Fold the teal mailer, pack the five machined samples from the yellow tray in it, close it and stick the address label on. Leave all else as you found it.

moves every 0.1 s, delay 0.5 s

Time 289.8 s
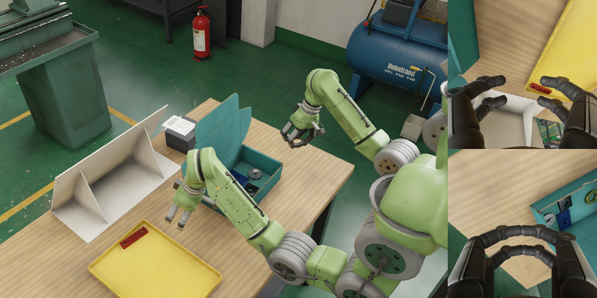C542 R561721500477597501413480455000t519494629i518504630m482505630r482495631e624691449 L466725429467592521456504410050t519533632i518467632m482467632r482533632e542705378

L461538511500504508500
L479527509500502505500
L493509504
hold
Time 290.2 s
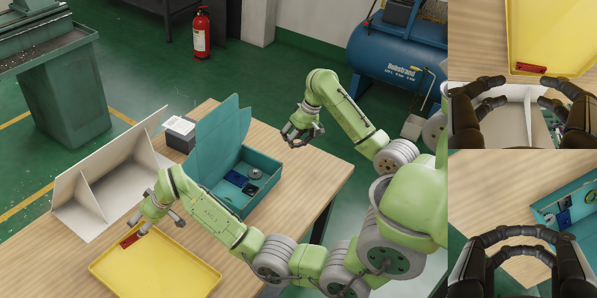C542 R561721500477597501413480455000t519494629i518504630m482505630r482495631e624691449 L441732429455586525442494418050t519533632i518467632m482467632r482533632e532705378

hold
hold
hold
L501500502
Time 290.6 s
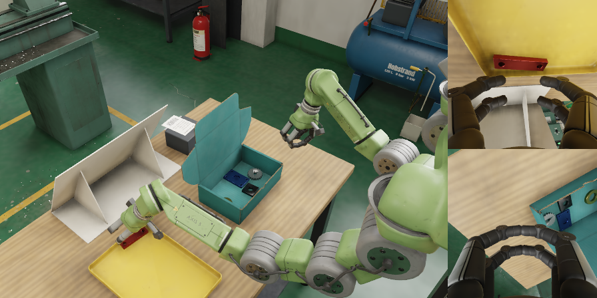C542 R560721500477597501413480455000t519494629i518504630m482505630r482495631e624691449 L430743432451583527440489421050t519533632i518467632m482467632r482533632e528704380

L501500502
hold
hold
L503505499
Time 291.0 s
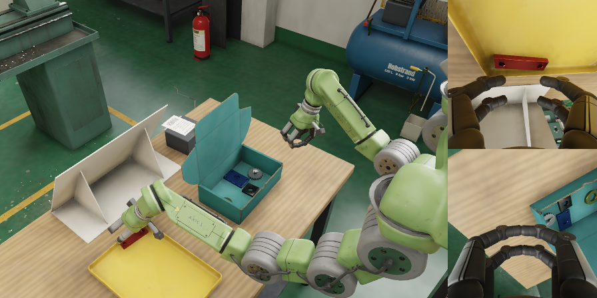C542 R561721500477597501413480455000t519494629i518504630m482505630r482495631e624691449 L430743432450582527440489421050t519533632i518467632m482467632r482533632e528705380

L504511499
L504514499
L502511499
L502507498
L504506496
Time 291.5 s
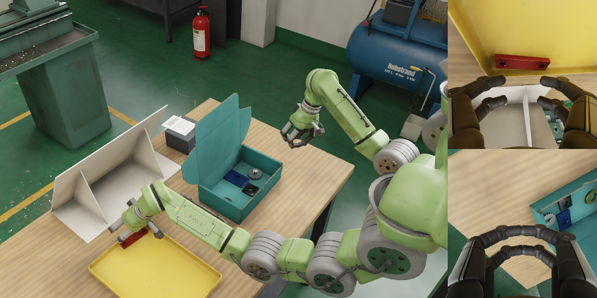C542 R561721500477597501413480455000t519494629i518504630m482505630r482495631e624690449 L430743432450582527440489421050t519533632i518467632m482467632r482533632e528705380

L508506492
L512505486
L515504481499500501500
L516502476i500497502
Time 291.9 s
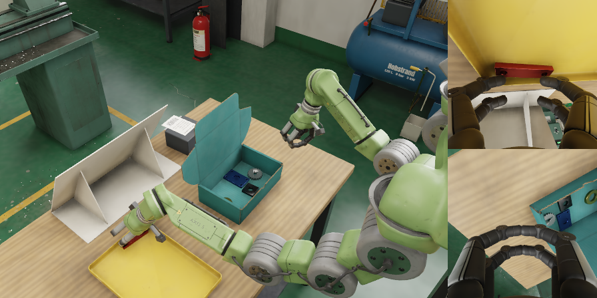C542 R561721500477597501413480455000t519494629i518504630m482505630r482495631e624690449 L431747432450582527440490421050t519533632i518467631m482467632r482533632e529706379

L516502473
L514502472
L512502471
L511500472
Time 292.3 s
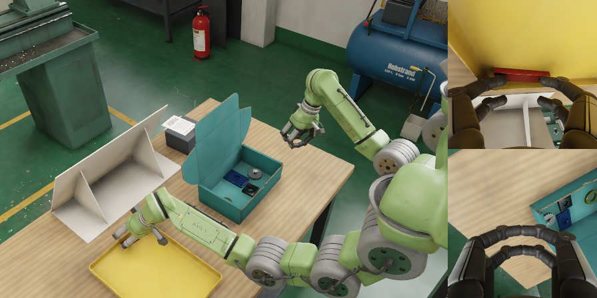C542 R561721500477597501413480455000t519494629i518504630m482505630r482495631e624691449 L434748429450582527440490421049t519533632i518469631m482467632r482533632e533710376

L508493482
L505487493i500499501
L502488499i500500501
Li500501499
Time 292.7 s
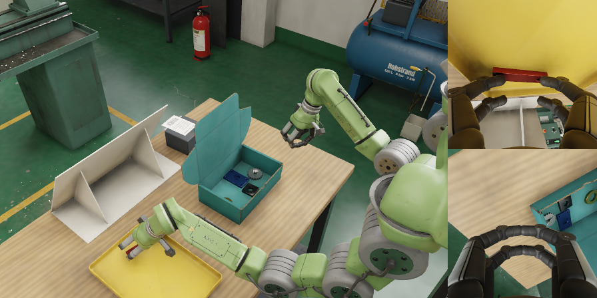C542 R561721500477597501413480455000t519494629i518504630m482505630r482495631e624691449 L440748419449582527440490420051t519533632i518467632m482467632r482533632e540714370

hold
L500498499
hold
hold
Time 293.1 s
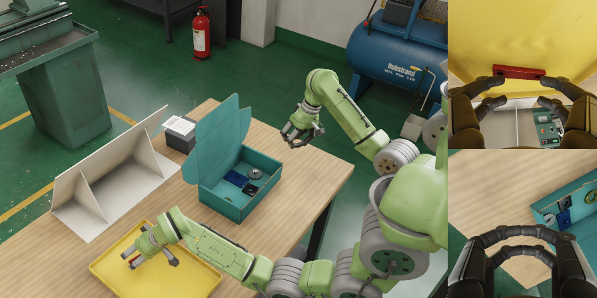C542 R561721500477597501413480455000t519494629i518504630m482505630r482495631e624691449 L442745413449582527440489421052t519533632i518465633m482467632r482533632e541715368

L501499499
hold
hold
L501500500503489492500t499495499i500505499m500505499r500495499
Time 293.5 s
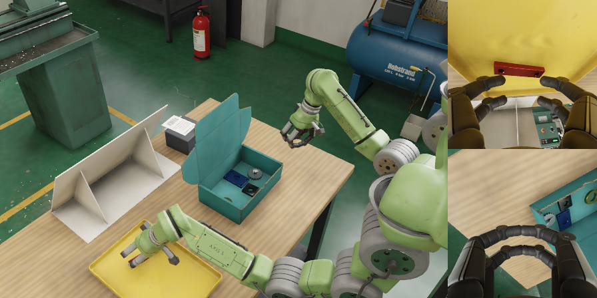C542 R561721500477597501413480455000t519494629i518504630m482505630r482495631e624691449 L442744413450582527440489421050t519533632i518467632m482467632r482533632e541715368

L502501501506478484500
L502500501507472481500t500496499
L503501502506472482500t500498500i500505500m500505500r500495500
L503501501505471482500t500497499i500503499m500502499r500498499
L504501501504470482500t500492497i500509496m500509496r500491496
L504500501502469483500t500500499i500502499m500502499r500498499
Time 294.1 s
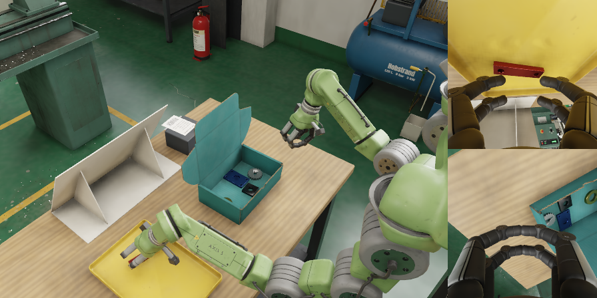C542 R561721500477597501413480455000t519494629i518504630m482505630r482495631e624691449 L442744413453585524448495415046t518531631i518469631m482470631r482531631e538712370

L504501502500469484500t500496499i500509497m500509497r500491497
L503501501499469485500t500501502i500498502m500497502r500502502
L503501501498469486500
L503501501497469487500
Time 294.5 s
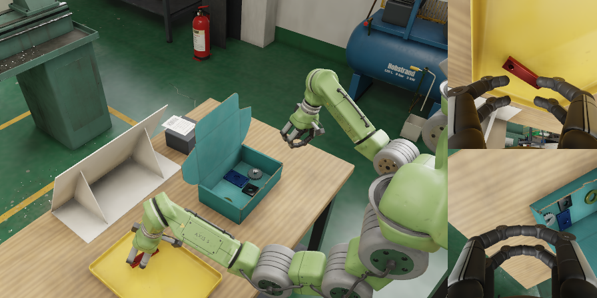C542 R561721500477597501413480455000t519494629i518504630m482505630r482495631e624691449 L443745413468593516487512402036t518527630i518474631m482474630r482526630e530704374

L503501502496470488500m500498501
L502499501497481492500
L502499500499492497500
hold
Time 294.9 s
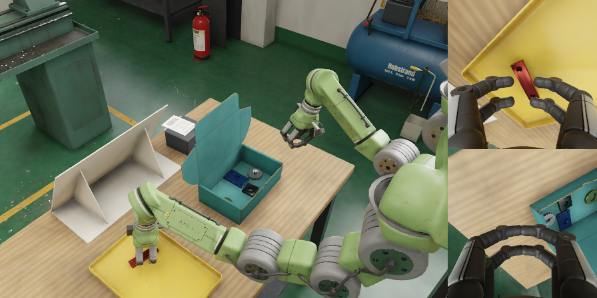C542 R561721500477597501413480455000t519494629i518504630m482505630r482495631e624691449 L443746413485599505533510406028t518524630i518479629m482479629r482521629e522694378

hold
hold
hold
hold
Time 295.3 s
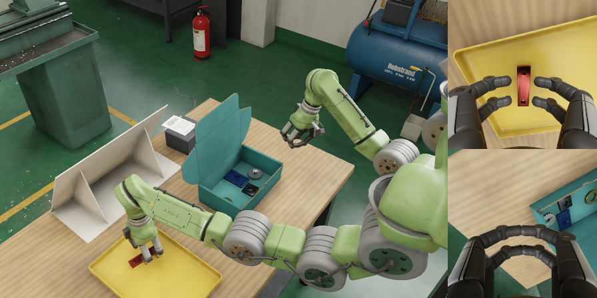C542 R561721500477597501413480455000t519494629i518504630m482505630r482495631e624691449 L444747413499600498563499422032t518524631i518476631m482475631r482524630e516686381

L501500500
hold
hold
hold
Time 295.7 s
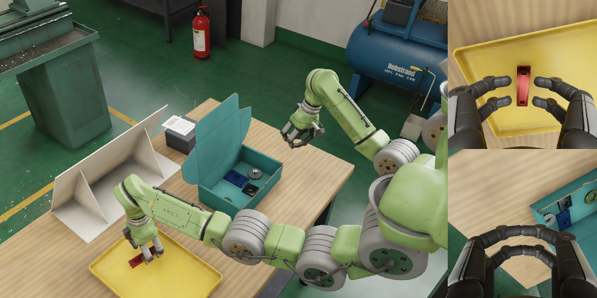C542 R561721500477597501413480455000t519494629i518504630m482505630r482495631e624691449 L444747413498600498563500423032t518524631i518476631m482475631r482524630e517686381

L501506499
L501513499
L502517499
L502515499
L502509499
hold
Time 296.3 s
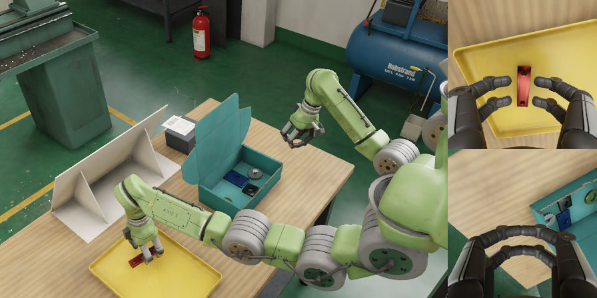C542 R561721500477597501413480455000t519494629i518504630m482505630r482495631e624690449 L444748413498600498563500423032t518524631i518476631m482475631r482524630e517687381

L502501499
hold
Lt500496500i500502500m500503500r500498500
Lt500494500i500505500m500505500r500495500
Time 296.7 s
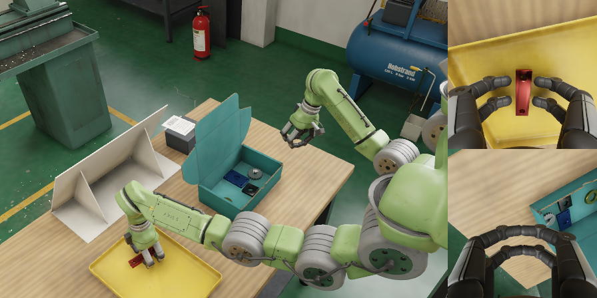C542 R561721500477597501413480455000t519494629i518504630m482505630r482495631e624690449 L444754413499600498563500423032t518524631i518476630m482476630r482524630e517689381

L501501500
Li500505500m500505500r500495500
Li500504500m500505500r500496500
Lt500503500i500499500r500498500
Lt500501499i500502499m500502499r500497499
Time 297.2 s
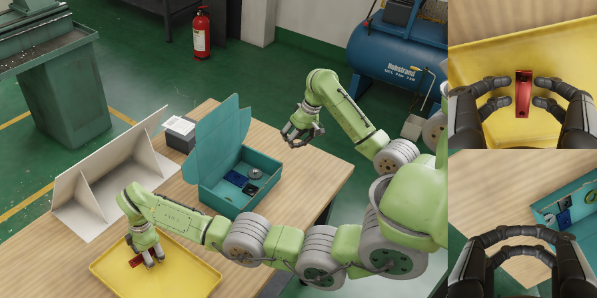C542 R561721500477597501413480455000t519494629i518504630m482505630r482495631e624691449 L444754413498600499563500423029t518522630i518477630m482477630r482523630e517689381

Lt500497498i500507497m500506497r500493497
Lt500493497i500512494m500511494r500488494
Lr500488494
L502496500m500511495
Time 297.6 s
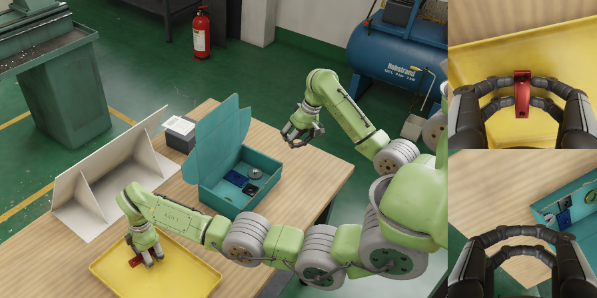C542 R561721500477597501413480455000t519494629i518504630m482505630r482495631e624691449 L444754413498600498563500423021t518519630i518481630m482482630r482519630e517689381

L502490500i500509496r500489495
L501482500
L503474500500501500500
L511462504500504500500
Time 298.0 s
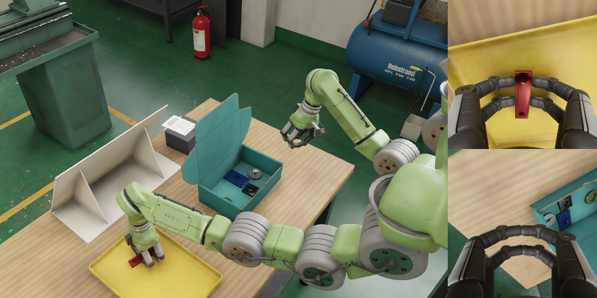C542 R561721500477597501413480455000t519494629i518504630m482505630r482495631e624691449 L444754413498600498563500423019t518519629i518483629m482483629r482518629e517689381

L520452508500508501500e513493502
L532453510501515501500e521499502
L542459512501521501500
L548469517500524501500
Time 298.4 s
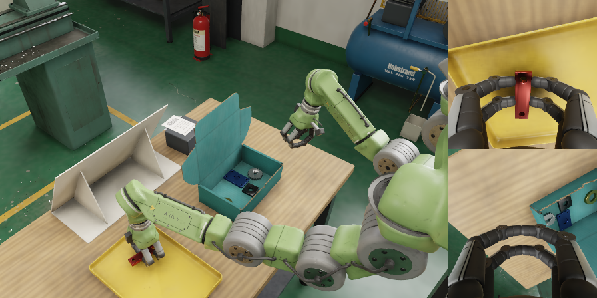C542 R561721500477597501413480455000t519494629i518504630m482505630r482495631e624690449 L444750413498600498563500423019t518518629i518483629m482483629r482518629e517687381

L549476523500526501500
L548484529500525501500
L546491534500524500500
L544496538499522500500
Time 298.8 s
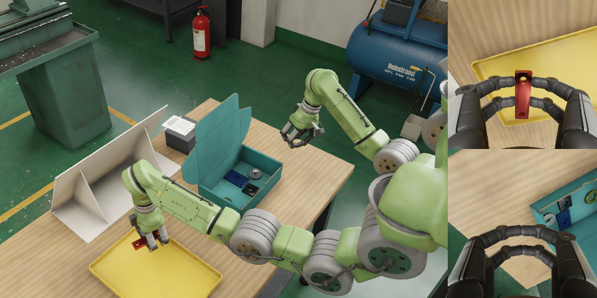C542 R561721500477597501413480455000t519494629i518504630m482505630r482495631e624690449 L454732417496600500551502414019t518518629i518483629m482483629r482518629e526687381

L543497540499520500500
L540498542499518500500
L537498544499517499500
L536499545499516499500
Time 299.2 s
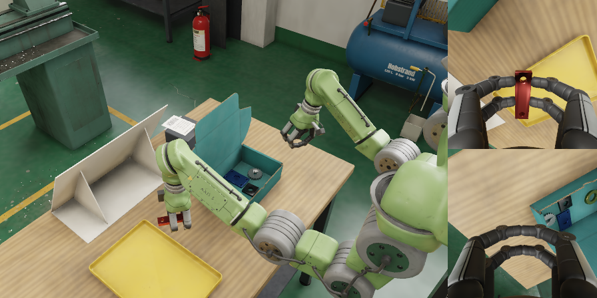C542 R561721500477597501413480455000t519494629i518504630m482505630r482495631e624690449 L473724427493600502518504402019t518518629i518483629m482483629r482518629e538688383

L534500546500514499500
L530501549499511498500
L524505550499507497500
L517519543499504498500
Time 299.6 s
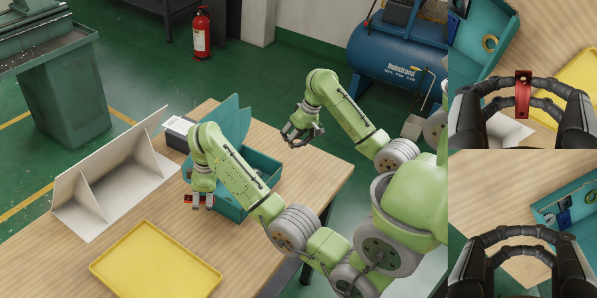C542 R561721500477597501413480455000t519494629i518504630m482505630r482495631e624690449 L490723444493600502490502400019t518518629i518483629m482483629r482518629e545687390

L511533530500501498500
L506527515
hold
hold
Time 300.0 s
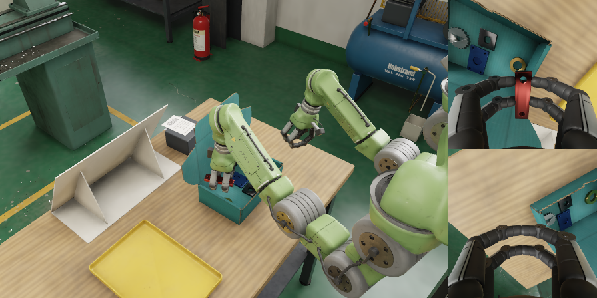C542 R561721500477597501413480455000t519494629i518504630m482505630r482495631e624690449 L504723464495600501472500404019t518518629i518483629m482483629r482518629e547682403

hold
hold
hold
L499500499
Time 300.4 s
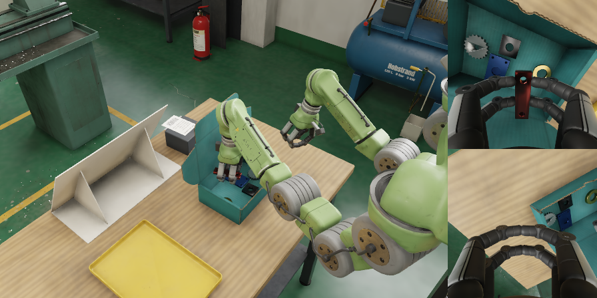C542 R561721500477597501413480455000t519494629i518504630m482505630r482495631e624690449 L508734476498600499471499404019t518518629i518483629m482483629r482518629e547684409

hold
hold
L500499498
Lt500494497m500510496
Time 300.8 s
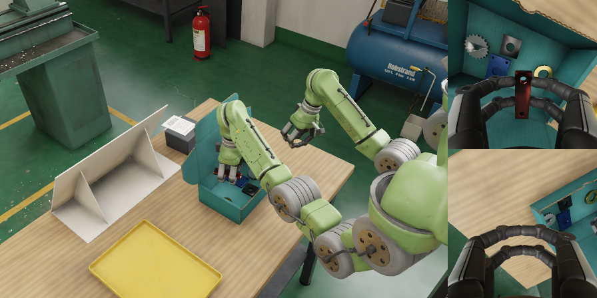C542 R561721500477597501413480455000t519494629i518504630m482505630r482495631e624690449 L508733475498600501471500404019t518518629i518483629m482483629r482518629e547685408

hold
L501505499
L501517499
L501526498
L501529498
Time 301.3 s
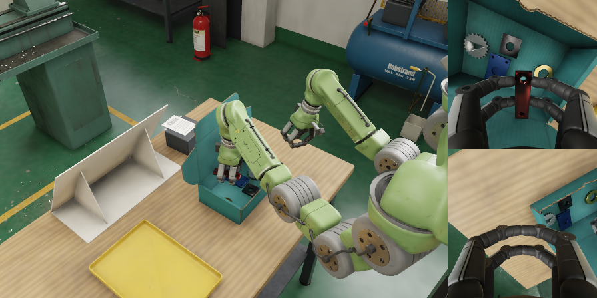C542 R561721500477597501413480455000t519494629i518504630m482505630r482495631e624690449 L507734475498600501471500404019t518518629i518483629m482483629r482518629e547685408

L501529499
L501530500
L501525500
L501515498
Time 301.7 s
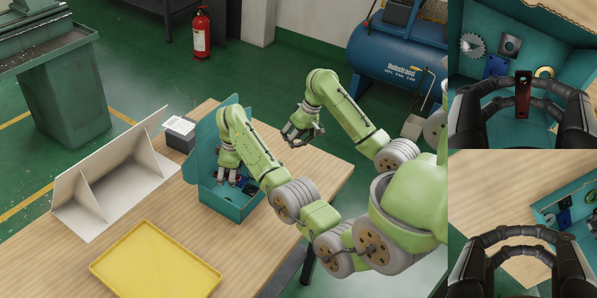C542 R561721500477597501413480455000t519494629i518504630m482505630r482495631e624690449 L507740475498600500471500404019t518518629i518483629m482483630r482518629e547688408

L501506498
hold
hold
hold
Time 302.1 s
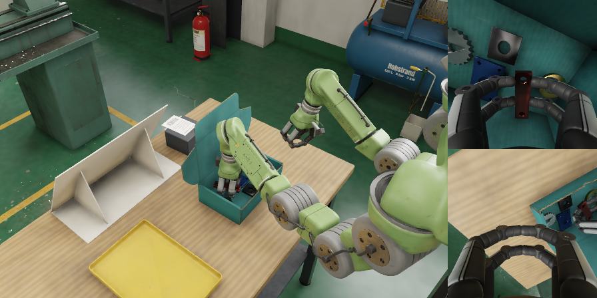C542 R561721500477597501413480455000t519494629i518504630m482505630r482495631e624690449 L508752476498600500471500404019t518518629i518483629m482483630r482518629e547692407

hold
L500500498t500497498i500505498m500505498r500494498
Lt500499500i500501500m500501500r500499500
Lt500501500i500499500m500499500r500501500
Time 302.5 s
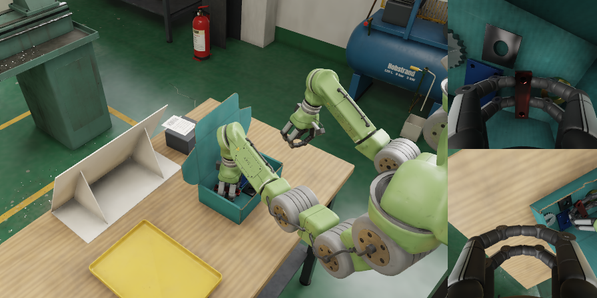C542 R561721500477597501413480455000t519494629i518504630m482505630r482495631e624690449 L508754475498600501471500404019t518518629i518483629m482483630r482518629e547693407

Lt500502500i500498500m500499500r500502500
Lt500502500i500498500m500498500r500502500
Lt500503500i500497500m500498500r500503500
Li500496500m500497499r500504500
Lm500498499
Li500497500r500503500
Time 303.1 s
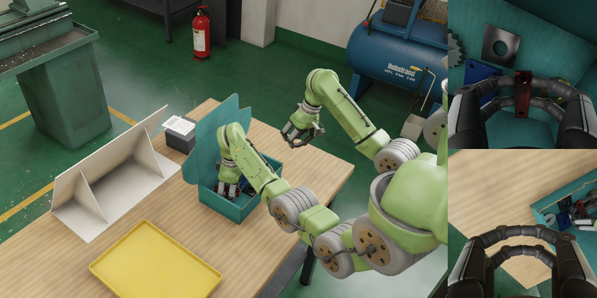C542 R561721500477597501413480455000t519494629i518504630m482505630r482495631e624690449 L508754475498600501471500404022t518520629i518482629m482481630r482519630e547693407

hold
hold
Li500499501r500502501
hold
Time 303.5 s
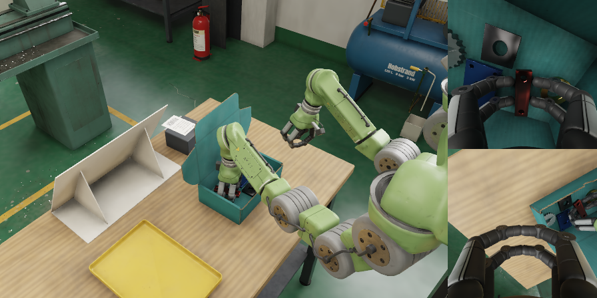C542 R561721500477597501413480455000t519494629i518504630m482505630r482495631e624690449 L508754475498600501471500404028t518523629i518479629m482478630r482522629e547693407

hold
Rt500511492i500482486m500481485r500520485 L501475498
Rt500500497i500496495m500495494r500505493 L502449497
Rt500487501i500513500m500512499r500488499 L504434496r500499500
R500498499499501501500t500483503i500520502m500518501r500482501 L507438492500499500500t500500501m500499501
R497492503494508505500m500517502r500484502e497501508 L506443484506491500500i500499501r500499501e500482500
R493486507489515510500i500510501r500490501e496501514 L504450476513482500500
R490483509485519512500i500504500 L499457473518477498500
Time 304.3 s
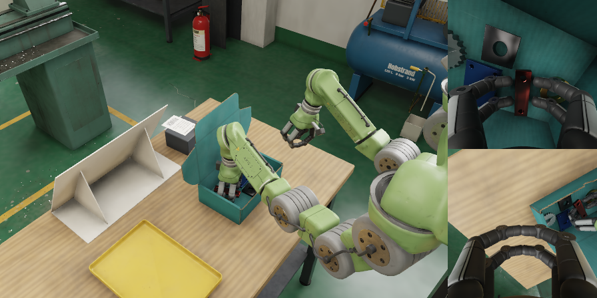C542 R561721500477597501413480455000t519494629i518504630m482505630r482495631e624690449 L508751475498600500471500404029t518523629i518478629m482478629r482524630e548692407

R489482508483519512500t499499499e497499518 L495461475519476495500m500499500
R489483508482519511500e496502519 L492465478519477491500
R489483509482518510500t500500499e497502519 L490468481519478489500
R488483510481518510500e498498518 L487471484519478487500
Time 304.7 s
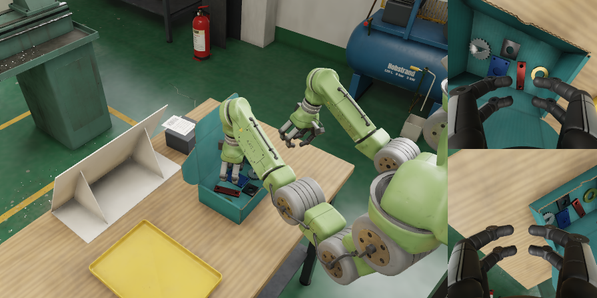C542 R560719501473596498411474462028t519477632i518521631m482521630r482479631e623690452 L510723471497600506479505402030t518523630i518477630m482477630r482523630e550685400

R487484510480517509500e498499517 L485476484518479485500
R487483509479516509500e498498517 L484479485517481484500
R487483508478515508500 L483481487517482482500e491505482
R486482508478515508500 L481482489517483481500
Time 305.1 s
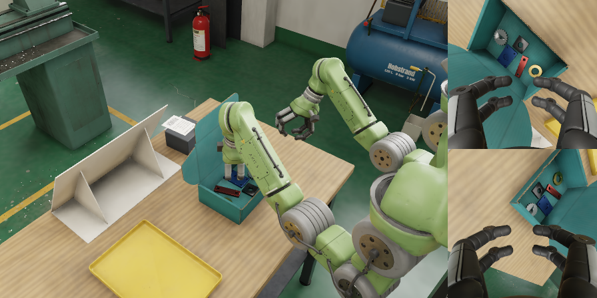C542 R554712505456588485411455496031t518476631i518524631m482523631r482477631e622689459 L507708462498595532512532406030t518523630i518477630m482477630r482523631e551686386

R486482508477514507500 L479482490517484480500
R485482508477513507500 L480484491517486478500
R485482508476512506500 L481486493517487477500
R483482508475511506500 L481487495516488476500
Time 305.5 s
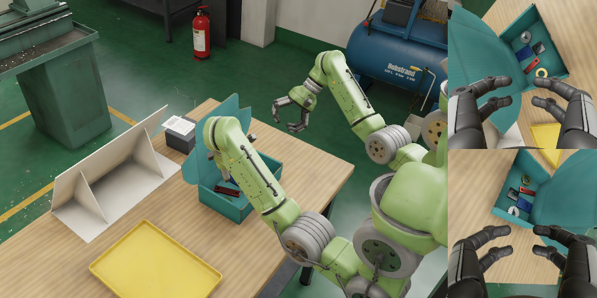C542 R549705509442578474419448526031t519476631i518524631m482524631r482477631e621688464 L501699457503585553542547422030t518523630i518477630m482476630r482523631e550687379

R482482507475510505500 L480487498515489476500
R477481506474509505500 L479488503515491475500
R472479505474508505500 L481488509515492475500
R465477501478506504500 L485491521513493477500
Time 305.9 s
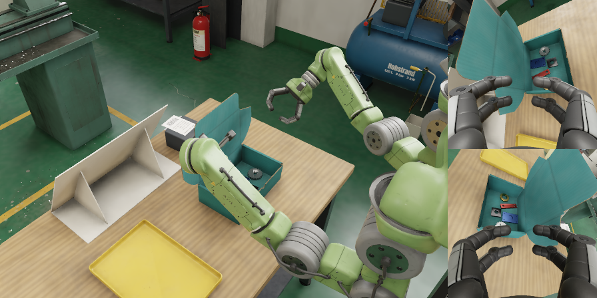C542 R542697513428559463433457561031t519476631i518524631m482524631r482477631e621685471 L492691453512565575574544450030t518523630i518477630m482476630r482523631e545688372

R463478496482504503500 L489493530510495481500
R475485495490503502500 L495496523506497489500
L500498509
hold
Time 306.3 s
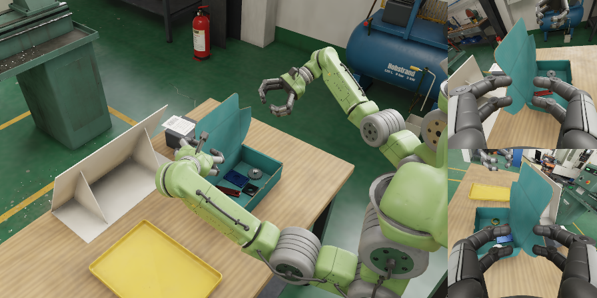C542 R533689516419538455445480581031t519476631i518524631m482524631r482477631e617681477 L484685454519542589592523469030t518523630i518477630m482476630r482523631e539687370

hold
hold
R500500499500500500500 L500500500
hold
